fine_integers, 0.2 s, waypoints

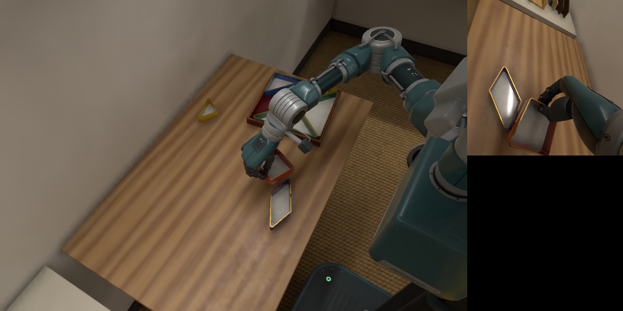R 424 -38 82, -7 -14 -99, 45 88 -16, 0, tips 16 39 124, 26 51 125, 9 52 124, -10 42 56, -22 42 51. Camera 167 436 908, 35 -47 -81, -83 -56 -3
42412,-3799,8224,-7317,-30048,2357,0,1606,3902,12421,2552,5063,12535,884,5170,12447,-1046,4246,5617,-2187,4161,5121

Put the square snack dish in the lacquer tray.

43242,-7055,8162,-7543,-29969,2320,0,1920,6993,10825,2049,3865,12031,447,3857,11728,-1021,4236,5623,-2147,4158,5119
